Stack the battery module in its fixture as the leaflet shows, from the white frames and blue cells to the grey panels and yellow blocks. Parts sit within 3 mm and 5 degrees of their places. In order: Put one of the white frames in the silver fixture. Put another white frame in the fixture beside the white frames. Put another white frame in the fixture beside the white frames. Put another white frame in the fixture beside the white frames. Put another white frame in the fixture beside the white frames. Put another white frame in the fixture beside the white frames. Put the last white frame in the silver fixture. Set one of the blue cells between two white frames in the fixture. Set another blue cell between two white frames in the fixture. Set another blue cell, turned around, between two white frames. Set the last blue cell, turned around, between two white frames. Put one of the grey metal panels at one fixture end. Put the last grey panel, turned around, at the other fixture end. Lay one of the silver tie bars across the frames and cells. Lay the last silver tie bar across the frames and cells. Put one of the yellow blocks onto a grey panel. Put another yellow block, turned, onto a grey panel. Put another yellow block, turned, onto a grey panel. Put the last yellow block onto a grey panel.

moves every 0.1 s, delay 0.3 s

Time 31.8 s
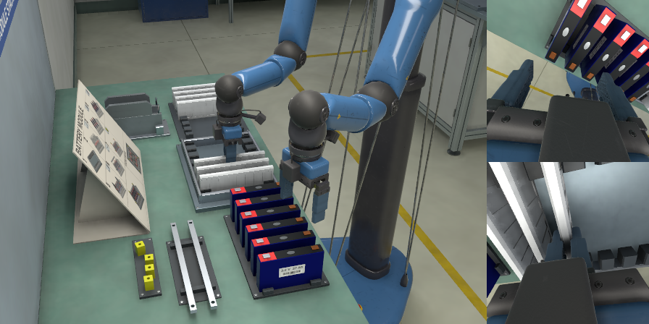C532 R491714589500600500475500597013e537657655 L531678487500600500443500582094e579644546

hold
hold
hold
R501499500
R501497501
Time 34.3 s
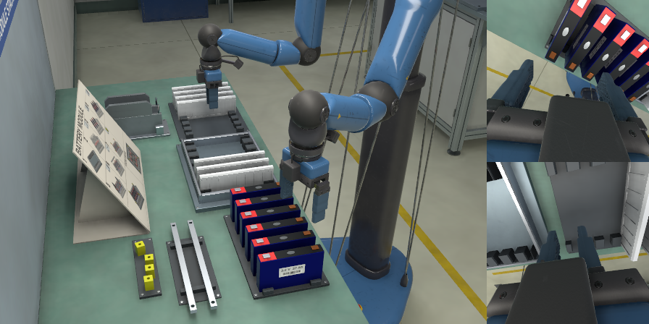C532 R474701663500600499475501597028e551661675 L531678487500600500443500582094e579644546

R490502542
R492505529
R496506516
R498503507
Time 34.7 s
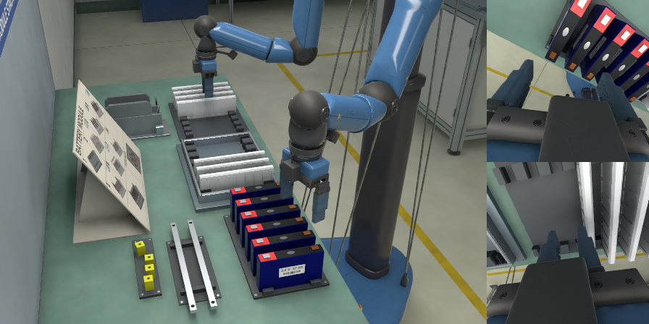C532 R470702683500600499475501597028e547661676 L531678487500600500443500582094e579644546

hold
hold
hold
R500507501
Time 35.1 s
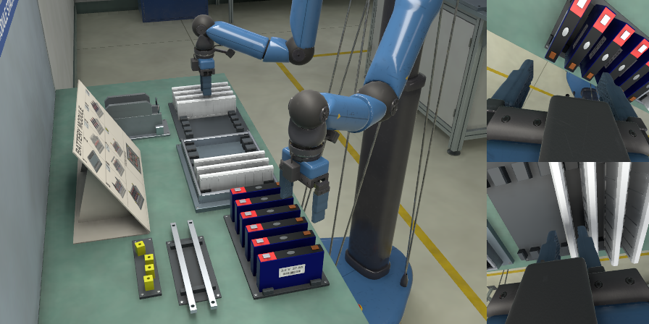C532 R468703687500600500475500597028e546661676 L531678487500600500443500582094e579644546

R500515501
R501521500
R500524500
R500521500
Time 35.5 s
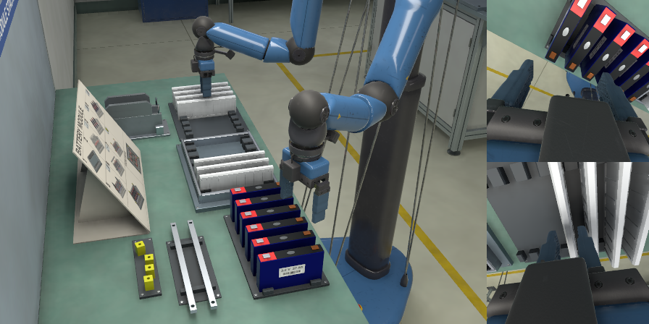C532 R468706687500600500475500597028e546661676 L531678487500600500443500582094e579644546

R501516500
R501509500
hold
hold
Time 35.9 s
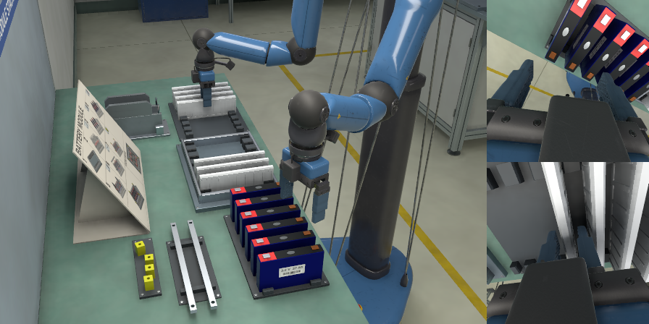C532 R468715687500600500475500597028e547661676 L531678487500600500443500582094e579644546

hold
hold
R500500500500500500478
hold
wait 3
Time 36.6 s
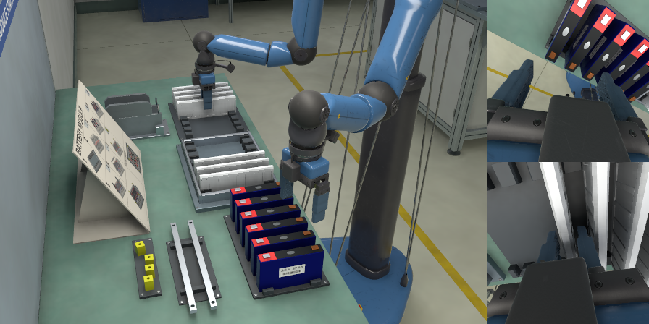C532 R469717687500600500475500597028e548661676 L531678487500600500443500582094e579644546

hold
R500499500
R500496500
R500491500
R500484500
